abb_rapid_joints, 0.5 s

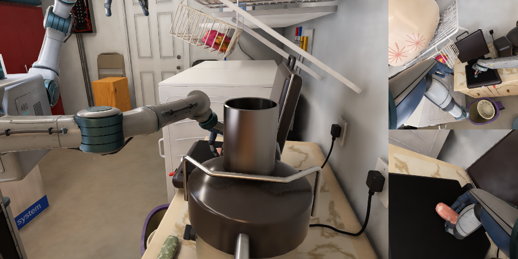R joints 88 8 86 58 49 66 -156, 691 70 86, 0 0 -100, 95 30 0, 31, tips 16 27 121, 21 73 123, 4 73 123, -13 72 120, -27 71 108. L joints 170 38 66 86 -17 -121 85, 407 146 560, 0 0 -100, -100 -3 0, 93, tips 15 10 122, 21 -103 119, 4 -105 123, -13 -106 119, -28 -102 98. Torso joints 759. Camera 490 -742 479, 12 93 -34, 99 -14 -3
T_ROB_R: MoveAbsJ [88.3,7.5,86.3,58.2,49.1,65.7,-156.4], vmax, fine, tool0;
T_ROB_R: g_MoveTo 31.1;
T_ROB_R: Set_thumb [15.5,26.8,120.6];
T_ROB_R: Set_index [20.9,72.7,122.9];
T_ROB_R: Set_middle [4.3,73.2,123.0];
T_ROB_R: Set_ring [-12.7,71.8,120.0];
T_ROB_R: Set_little [-26.8,70.6,107.8];
T_ROB_L: MoveAbsJ [169.7,37.9,65.7,85.7,-17.5,-120.6,85.1], vmax, fine, tool0;
T_ROB_L: g_MoveTo 93.1;
T_ROB_L: Set_thumb [15.0,9.7,122.0];
T_ROB_L: Set_index [21.3,-103.4,119.1];
T_ROB_L: Set_middle [4.0,-104.9,122.9];
T_ROB_L: Set_ring [-12.6,-105.6,119.4];
T_ROB_L: Set_little [-28.3,-101.5,98.4];
Set_torso [759.3];

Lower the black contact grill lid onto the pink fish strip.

T_ROB_R: MoveAbsJ [88.4,7.5,86.3,58.0,49.2,65.7,-156.6], vmax, fine, tool0;
T_ROB_R: g_MoveTo 45.5;
T_ROB_R: Set_thumb [15.4,16.5,121.6];
T_ROB_R: Set_index [21.0,78.6,122.9];
T_ROB_R: Set_middle [4.3,78.8,123.0];
T_ROB_R: Set_ring [-12.7,79.9,119.0];
T_ROB_R: Set_little [-28.0,80.8,106.3];
